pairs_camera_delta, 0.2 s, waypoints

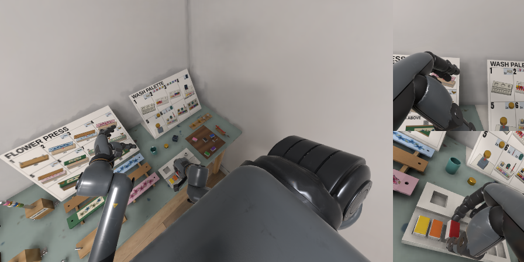R -88 217 707, -15 63 76, -49 -72 50, 13, tips 16 26 124, 25 66 125, 6 45 63, -13 42 57. L -305 28 561, 24 -18 95, 79 60 -8, 96, tips 17 13 122, 29 -106 123, 6 -107 125, -18 -107 121. Base. Camera 1535, 0 -61 -79

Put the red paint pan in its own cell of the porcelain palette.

R: position x=+0 y=+0 z=+0 grip=-13 thumb thumb_x=+4 thumb_y=+11 thumb_z=-2 index index_x=-1 index_y=-11 index_z=-3 middle middle_x=+0 middle_y=+0 middle_z=+0 ring ring_x=+0 ring_y=+1 ring_z=+0 | L: position x=+0 y=+0 z=+0 | base forward=+0 left=+0 turn_left=+0.0
